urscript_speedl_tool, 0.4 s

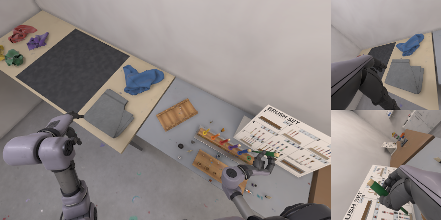R 498 693 47, 57 -1 82, 81 18 -56, 15, tips 15 32 124, 22 63 125, 5 61 125, -11 37 59, -28 40 51. L -368 563 142, 0 100 0, 23 0 -97, 96, tips 15 12 123, 26 -105 124, 5 -106 125, -16 -106 122, -40 -102 103. Base. Head -14 68. Camera 1685, 0 93 38, 100 0 0

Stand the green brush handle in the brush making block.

speedl(in_tool([-0.109, 0.031, -0.029, 0.09, -0.19, -0.44]), a=5) # right
rq_move(255) # right
set_thumb([0.000, 0.000, 0.000]) # right
set_index([0.000, 0.000, 0.000]) # right
set_middle([0.000, 0.000, 0.000]) # right
set_ring([0.000, 0.000, 0.000]) # right
set_little([0.000, 0.000, 0.000]) # right
speedl(in_tool([0.000, 0.000, 0.000, 0.00, 0.00, 0.00]), a=5) # left
rq_move(0) # left
set_thumb([0.000, 0.000, 0.000]) # left
set_index([0.000, 0.000, 0.000]) # left
set_middle([0.000, 0.000, 0.000]) # left
set_ring([0.000, 0.000, 0.000]) # left
set_little([0.000, 0.000, 0.000]) # left
set_base([0.000, 0.000, 0.000])
set_head([0.00, 0.00])
